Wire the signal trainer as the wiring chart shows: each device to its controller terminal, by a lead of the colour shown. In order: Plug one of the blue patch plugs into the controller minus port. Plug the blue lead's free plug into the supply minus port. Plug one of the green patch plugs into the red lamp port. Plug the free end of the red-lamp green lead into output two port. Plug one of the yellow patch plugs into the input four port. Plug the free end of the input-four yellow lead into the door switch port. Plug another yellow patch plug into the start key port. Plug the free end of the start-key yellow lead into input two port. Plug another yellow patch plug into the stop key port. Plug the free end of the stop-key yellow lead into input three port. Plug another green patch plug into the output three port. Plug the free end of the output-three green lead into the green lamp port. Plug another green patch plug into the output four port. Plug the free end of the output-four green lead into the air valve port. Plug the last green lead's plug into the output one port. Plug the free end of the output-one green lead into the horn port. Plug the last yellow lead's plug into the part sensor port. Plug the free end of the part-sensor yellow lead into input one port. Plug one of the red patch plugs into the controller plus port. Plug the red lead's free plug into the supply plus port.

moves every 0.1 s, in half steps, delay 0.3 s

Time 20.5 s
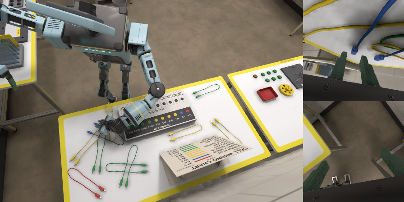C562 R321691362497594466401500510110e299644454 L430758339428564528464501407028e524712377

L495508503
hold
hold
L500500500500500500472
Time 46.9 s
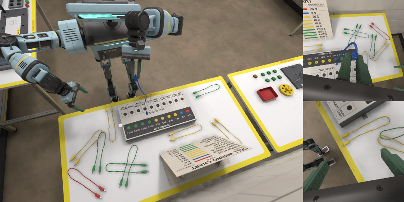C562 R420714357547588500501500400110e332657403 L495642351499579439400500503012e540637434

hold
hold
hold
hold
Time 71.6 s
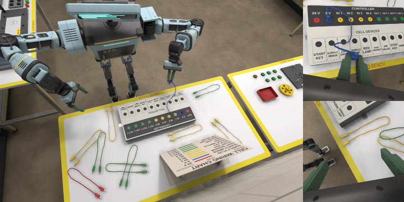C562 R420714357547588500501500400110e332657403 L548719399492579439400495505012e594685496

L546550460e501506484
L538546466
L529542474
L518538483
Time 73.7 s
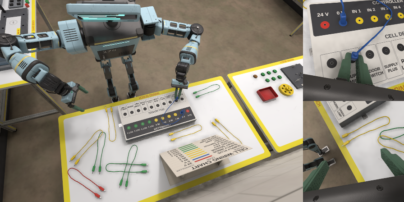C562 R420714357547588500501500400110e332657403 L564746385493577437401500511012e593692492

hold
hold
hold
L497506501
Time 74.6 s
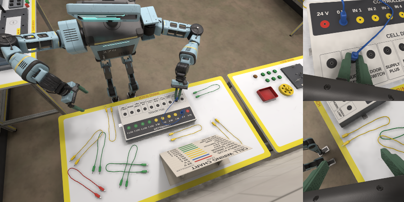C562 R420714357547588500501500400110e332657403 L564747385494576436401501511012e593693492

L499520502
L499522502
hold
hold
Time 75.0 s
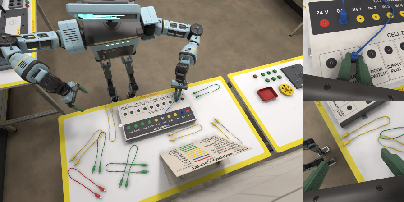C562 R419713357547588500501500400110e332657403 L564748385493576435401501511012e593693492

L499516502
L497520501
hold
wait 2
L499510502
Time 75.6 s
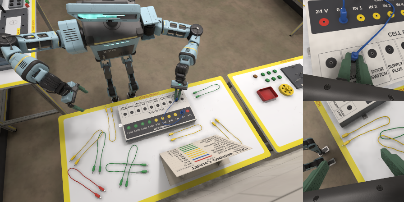C562 R419713357547588500501500400110e332657403 L564749385494576435401501511012e593694492

L497502501504500501516
hold
hold
L500498500
hold
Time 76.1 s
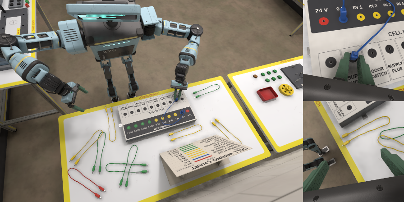C562 R420714357547588500501500400110e332657403 L563749385493577436401500511028e593694492

hold
hold
L501492504
L501482511
L503472518
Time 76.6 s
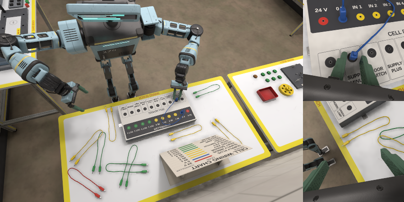C562 R420713357547588500501500400110e332657403 L563749385493577436401500511028e593694491

L505464523
L508458528503496503500
L516458528508490509500
L521464526512484516500
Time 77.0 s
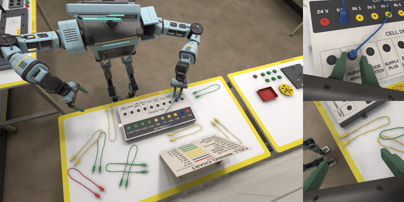C562 R420714357547588500501500400110e332657403 L564745388493577436401500511028e593692496

L526472523515480519500
L531476522514478521500
L531480521514478521500
L529480520516478522500
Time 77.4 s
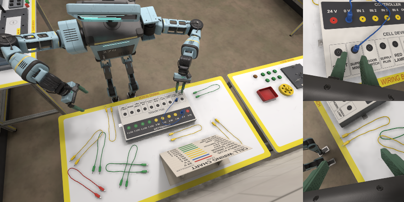C562 R420713357547588500501500400110e332657403 L567737393493579440400493503028e593689500

L528482517516478522500
L528482517515476519500
L530482518517476520500
L530482518516478522500
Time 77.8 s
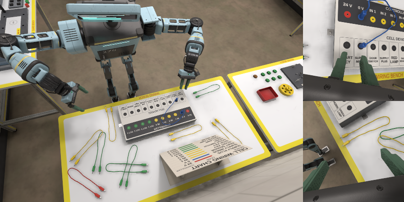C562 R420714357547588500501500400110e332657403 L574731398488585448404476483028e593688503

L528482517514478521500
L528486517514478521500
L528488517516478522500
L527490515517478520500
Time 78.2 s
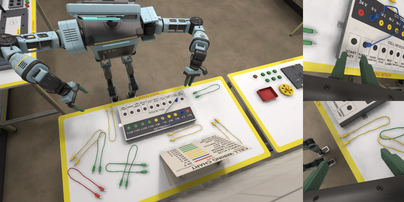C562 R420714357547588500501500400110e332657403 L580728402483588455412466466028e593687503

L525492512517476520500
L525496512514476521500
L525500512514478521500e500492494
L524502512516478522500
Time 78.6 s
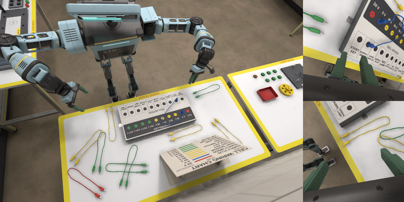C562 R420714357547588500501500400110e332657403 L586725405476590462426458447028e593686502

L522504509517478520500
L522510509517476520500
L523508507514476521500
L523512507514478521500
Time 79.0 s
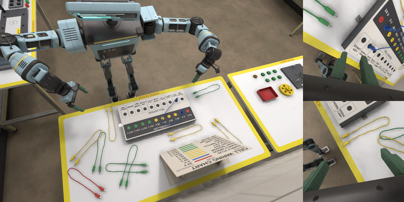C562 R420713357547588500501500400110e332656403 L592724408467589468444454431028e593685500

L521514507515478519500
L521516507517478520500
L520518504516478522500
L520520502514476521500
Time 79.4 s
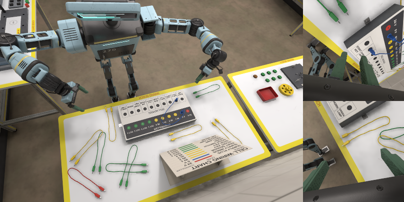C562 R420714357547588500501500400110e332656403 L597727410458586472467457416028e593687497

L522518503515476519500
L522518505514478521500
L520518504514478521500
L520518502517478520500
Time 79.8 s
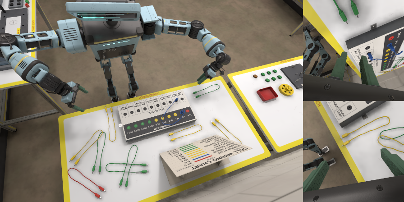C562 R420714357547588500501500400110e332656403 L602731411449582474489464407028e593688493

L520518502517478520500
L520518502514476521500
L522520505514476521500
L522522505514478521500
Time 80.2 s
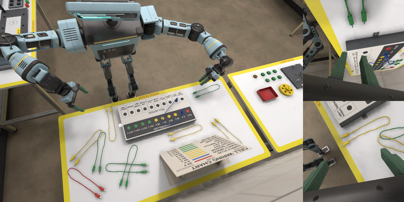C562 R420713357547588500501500400110e332656403 L606734411441577474508474404028e593690489

L522524503515478519500
L518530502515480519500
L516536503512482516500
L510542501508490509500
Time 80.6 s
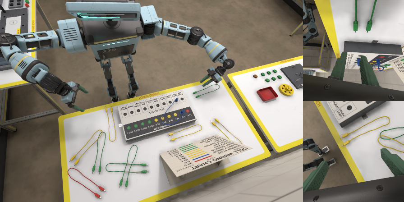C562 R420713357547588500501500400110e332656403 L610738412434570471528487405028e592693483

L504546499e493518475
L501542498
L500530500
L500514500
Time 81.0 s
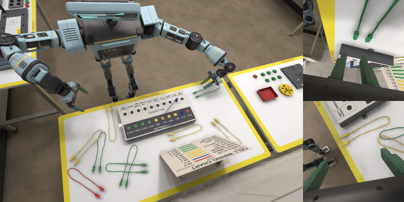C562 R420714357547588500501500400110e332656403 L614746413430564469541500409028e590698474

hold
hold
hold
L491506495500498500500
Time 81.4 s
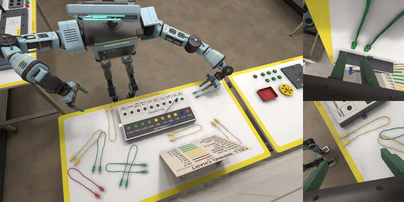C562 R420713357547588500501500400110e332658403 L614753413430564469540500409028e589701471

L482514492
L476520490
L475522488
L475524488499498502500
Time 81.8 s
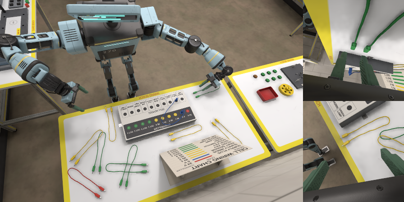C562 R420714357547588500501500400110e332658403 L613753412430564469541500409028e589701472

L478522491
L481520494
L485516493
L491510495
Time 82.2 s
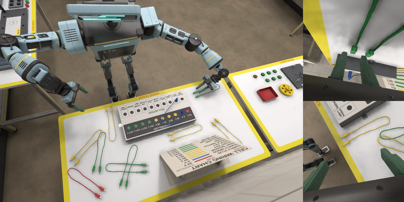C562 R420714357547588500501500400110e332658403 L607759409430564468542500409028e590702477

L495506496
hold
L498502499
L498500499500500500472
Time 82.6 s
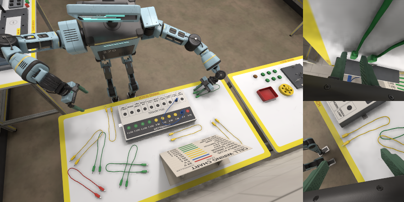C562 R420714357547588500501500400110e332658403 L604762408430564468542500409028e590703478

L500500500
hold
hold
hold
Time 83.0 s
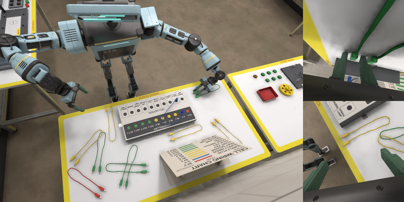C562 R420714357547588500501500400110e332658403 L604762408430564468542500409018e590703478

hold
L500486500
L500470500
L500456500
L500448500501502498500
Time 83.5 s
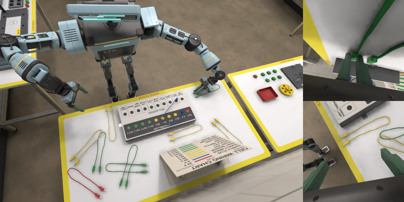C562 R420714357547588500501500400110e332658403 L604762408430564468542500409012e590703478

L496444501497506495500
L487444500493510489500
L479456500490516484500
L475468500488520479500
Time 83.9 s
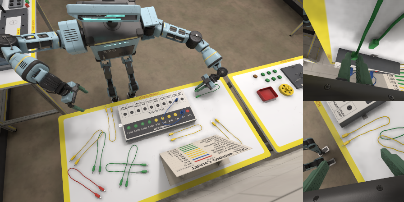C562 R420714357547588500501500400110e332658403 L604750408431565469540498408012e592698482

L473476500486522477500
L475480498486522477500
L473484498486522479500
L473484500486524477500
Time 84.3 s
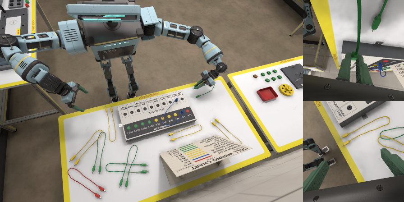C562 R420714357547588500501500400110e332658403 L599743408436571471528487405012e593694488

L473484500486522477500
L473486500486522477500
L473486498486522477500
L473486498486522477500
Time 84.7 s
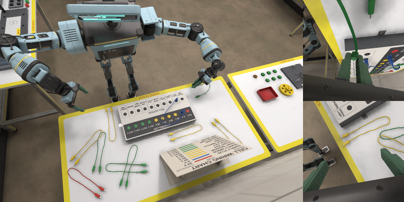C562 R420714357547588500501500400110e332658403 L593739408445579474508474404012e594691493

L473488498486522479500e500486513
L473486498486524479500
L474486496486522477500
L474488496486522477500
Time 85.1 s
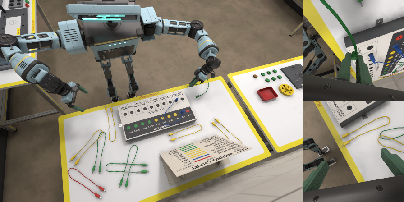C562 R420714357547588500501500400110e332658403 L587736408455585474486464408012e594690497

L473486493486522477500
L471486493486522477500
L469488492486522477500
L468490490486522477500
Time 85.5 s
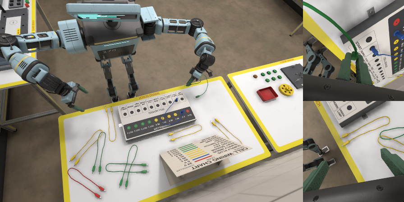C562 R420714357547588500501500400110e332657403 L582733407465589471464459416012e593687499

L466490487486522477500
L463490484486522479500
L462494481486522479500
L461496477486522477500
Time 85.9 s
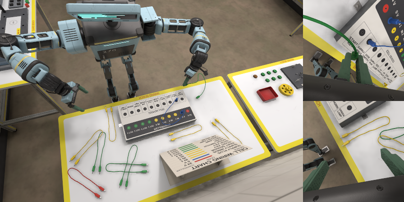C562 R420714357547588500501500400110e332657403 L575731405476591467444459428012e593687500

L458498474486522477500
L456500473486522477500
L453502470486522477500
L450502467486522477500
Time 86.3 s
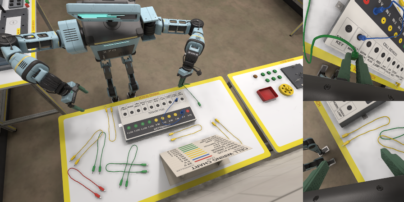C562 R420714357547588500501500400110e332657403 L566730400486591460426464443012e594687498

L448504466486522477500e498498455
L448504466486522477500
L448502465486522477500
L446504464486522477500
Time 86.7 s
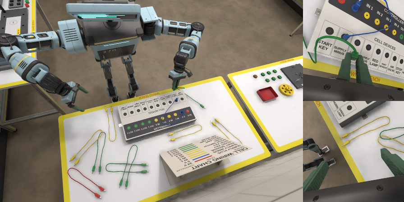C562 R420714357547588500501500400110e332657403 L555730394494588452412473460012e593688490

L447508462486522477500
L445510461486522477500
L447514462488520479500
L453520464488518484500
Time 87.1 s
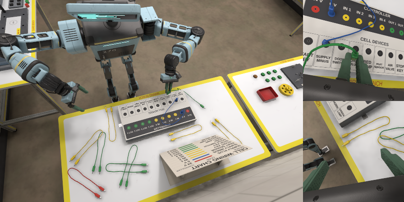C562 R420714357547588500501500400110e332657403 L544731386501583444403486478012e592688479

L467532471493512489500
L478540476
L487540483e488514477
L490534486
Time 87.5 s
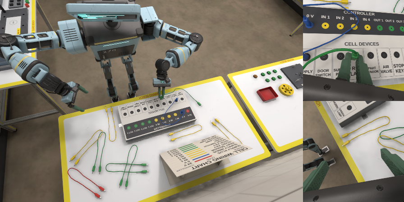C562 R419714357547588500501500400110e332657403 L533735378504577437400499493012e588691466

L494522492
L497514497
L499504497
hold
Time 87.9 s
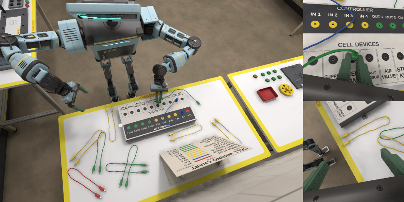C562 R420713357547588500501500400110e332657403 L530743374504577436400500494012e586695461

hold
hold
L504502499
L505504497
L503506499
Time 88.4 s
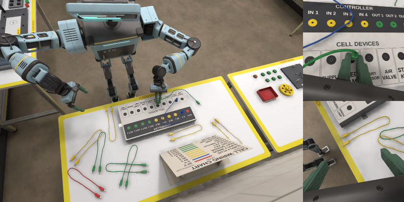C562 R420714357547588500501500400110e332657403 L530744374504577436400500494012e585696460

L500506500
L500506500
L500506500
L500506500
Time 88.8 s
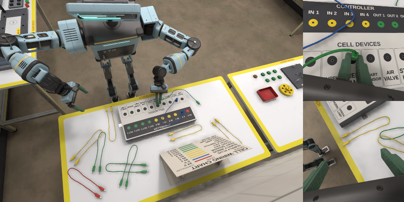C562 R420714357547588500501500400110e332657403 L530745374504577436400500494012e585696460

L500506500
L500506500
L502508501
L502508501
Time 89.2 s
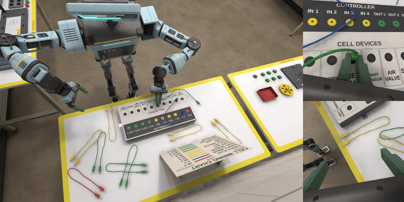C562 R420713357547588500501500400110e332657403 L530746374504577436400500494012e585697460

hold
L503504499501500498500
hold
hold
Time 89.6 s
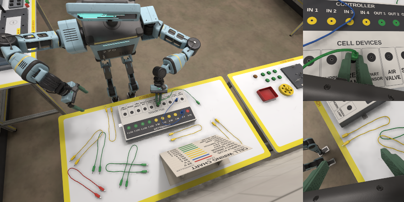C562 R419714357547588500501500400110e332657403 L530747374504577436400500494012e586697461

L503506499
L503510499
L503516499
L503516499
L503520499
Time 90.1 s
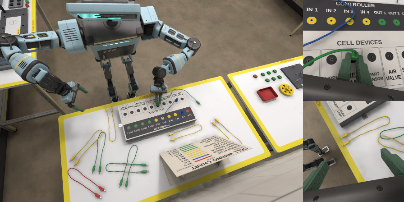C562 R419713357547588500501500400110e332657403 L530747374504577436400500494012e585697461

L503524499
L503524499
L503522499
L503524499
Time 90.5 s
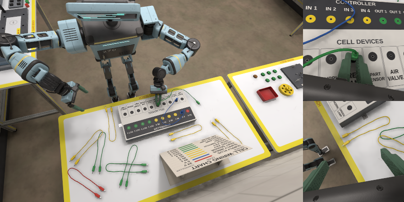C562 R419713357547588500501500400110e332657403 L530749374504576435400500494012e585698461

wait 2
L503514499
L503504497504500499516
L503502497
hold
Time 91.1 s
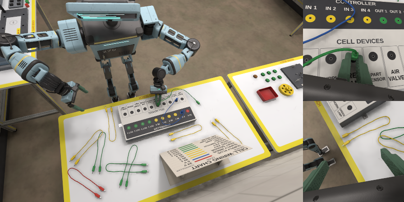C562 R419713358547588500501500400110e332657403 L530749374504576435400500494012e585699461

L499498502
hold
hold
hold
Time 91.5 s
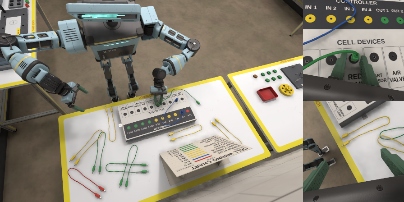C562 R420714357547588500501500400110e332657403 L531750373504577436400501494028e585699460

L498492506
L499482510
L499472516
L499464523499498502500
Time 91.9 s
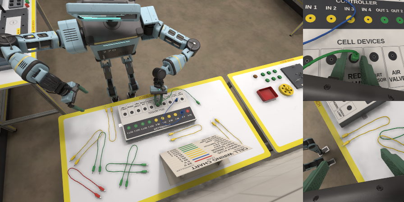C562 R420713357547588500501500400110e332657403 L531749374504577436400501494028e585699460

L505454529501494503500
L515450532504488506500
L526454529508480509500
L535462528509472511500e510472522
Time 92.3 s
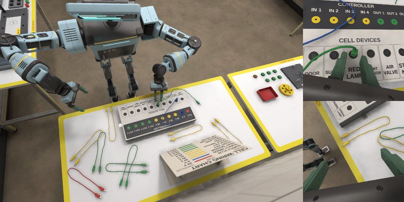C562 R420714357547588500501500400110e332657403 L530742378504577436400500493028e587696463

L538466527510470514500
L538468525510470514500
L541468524510470514500
L541470524510470514500
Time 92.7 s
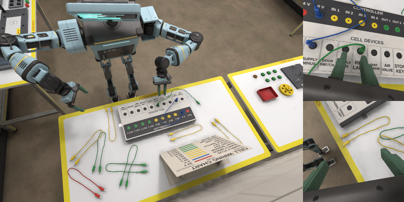C562 R420713357547588500501500400110e332657403 L537733385509580441403494476028e589691468

L541474522510468514500
L544478520511468512500
L546482521511470512500
L546488521510470514500
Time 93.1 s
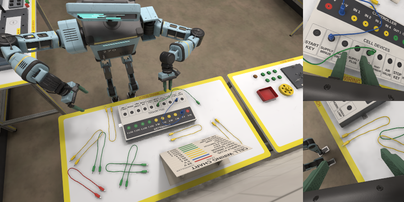C562 R420714357547588500501500400110e332657403 L546726390513586450412486454028e591687473

L546490519508468513500
L548492520509468511500
L548496520511470512500
L549496518510470514500
